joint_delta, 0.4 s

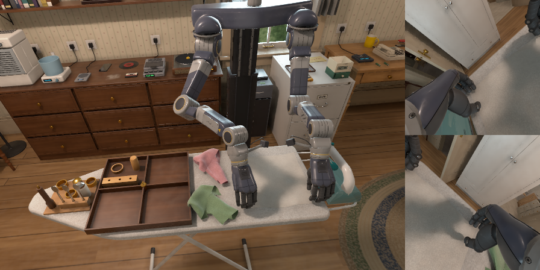R joints 25 53 -65 66 31 -59 26, 652 -133 903, 2 0 -100, 99 14 2, 32, tips 15 23 124, 21 70 125, 4 70 125, -12 71 122, -27 73 109. L joints -8 40 -3 64 0 -65 2, 655 104 902, 2 0 -100, -99 14 -2, 32, tips 15 -23 124, 21 -70 125, 4 -70 125, -12 -71 122, -27 -73 109. Torso joints 644. Base. Camera 1173 -302 1649, -77 3 -64, 8 100 -5

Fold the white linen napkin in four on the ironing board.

R498490498489492517500499t500500501i500500500r500500500l500500500 L500493500489500519501501t500500501i500500500m500500500r500500500l500500500 B500500500
